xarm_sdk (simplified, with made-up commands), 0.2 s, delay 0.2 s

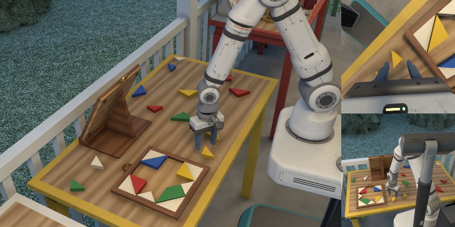R 394 137 58, 0 0 -100, 70 71 0, 50. Base. Camera 142 1140 960, 29 -75 -60, -94 -35 -1
arm.set_servo_cartesian([394.4, 136.9, 57.9, 180.0, -0.2, 135.6])
arm.set_gripper_position(386)
base.move(0.0, 0.0, 0.0)

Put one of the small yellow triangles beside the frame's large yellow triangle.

arm.set_servo_cartesian([394.2, 137.3, 41.5, 180.2, 0.0, 135.8])
base.move(0.1, 0.0, 0.0)
